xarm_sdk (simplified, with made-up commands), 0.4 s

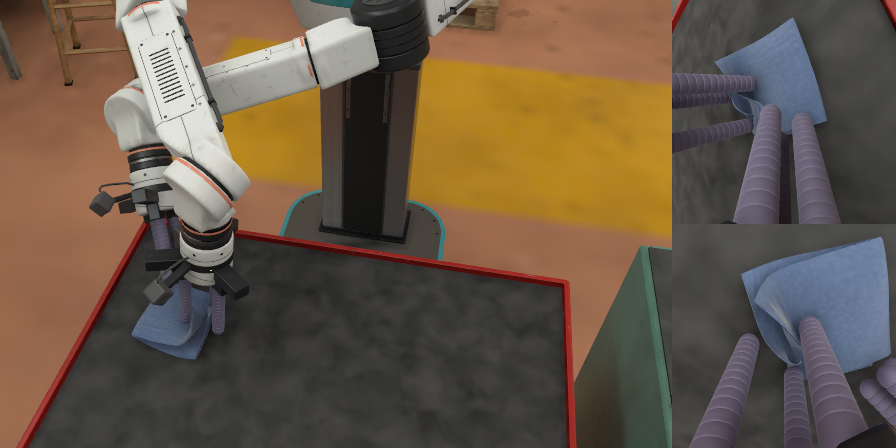R 798 -92 979, 11 -11 -99, 40 -91 14, 41. L 747 -159 994, 66 34 -67, -10 -85 -52, 13. Camera 1327 205 1766, -68 -14 -72, -20 98 0
right.set_servo_cartesian([798.1, -92.0, 979.2, 171.8, -3.4, 24.1])
right.set_gripper_position(299)
left.set_servo_cartesian([747.3, -159.2, 993.5, -142.1, -31.6, -28.7])
left.set_gripper_position(98)

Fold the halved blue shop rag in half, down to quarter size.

right.set_servo_cartesian([798.4, -93.4, 972.9, 171.7, -3.5, 24.2])
right.set_gripper_position(302)
left.set_servo_cartesian([748.2, -157.1, 992.7, -142.1, -31.5, -28.7])
